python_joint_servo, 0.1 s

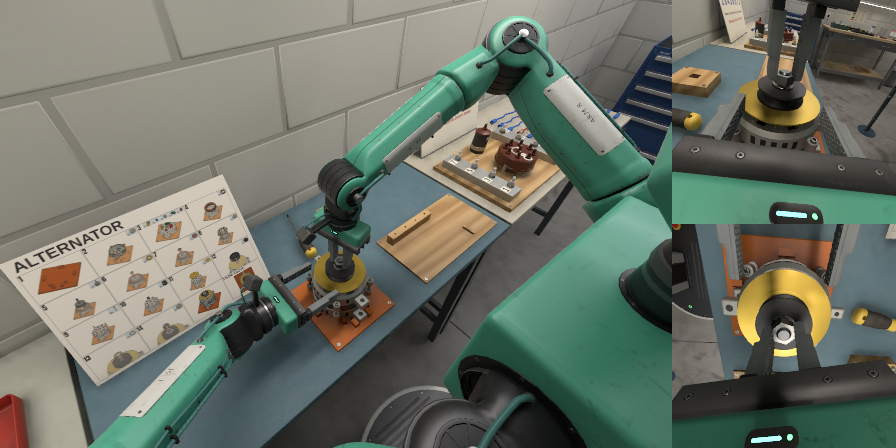R joints 119 0 -114 101 -62 63 159, 458 106 151, 0 1 -100, 95 32 0, 23. L joints 84 72 -113 120 7 37 -123, 450 169 128, 8 -99 -10, -100 -8 0, 84. Torso joints 636. Base. Camera 112 369 700, 57 -41 -71, -58 -82 1
right.servo_j([2.084, 0.002, -1.998, 1.758, -1.089, 1.101, 2.770])
right.gripper.move(0.023)
left.servo_j([1.465, 1.261, -1.980, 2.094, 0.121, 0.650, -2.155])
left.gripper.move(0.084)
torso.move(0.636)
base.move(0.000, 0.000, 0.000)

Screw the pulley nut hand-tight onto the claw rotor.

right.servo_j([2.085, 0.001, -1.998, 1.759, -1.088, 1.101, 2.771])
right.gripper.move(0.036)
